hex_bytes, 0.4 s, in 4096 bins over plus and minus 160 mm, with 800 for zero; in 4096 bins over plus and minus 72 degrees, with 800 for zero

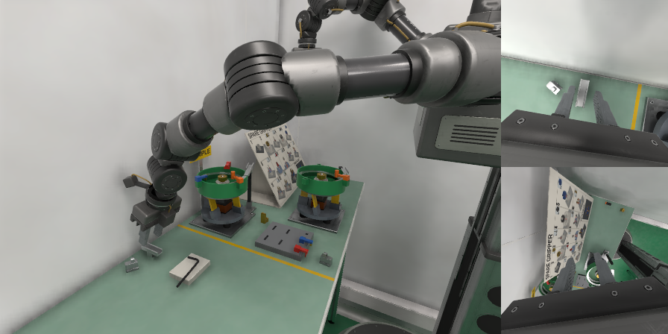R 213 -1 1062, 0 100 0, 100 0 -1, 36. L -254 383 567, -35 92 20, 50 0 87, 35. Base. Camera 442, 0 32 95, 100 -1 0

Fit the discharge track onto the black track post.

800800800800800800AC57F67FE81A7FE8017F4AE7800800800
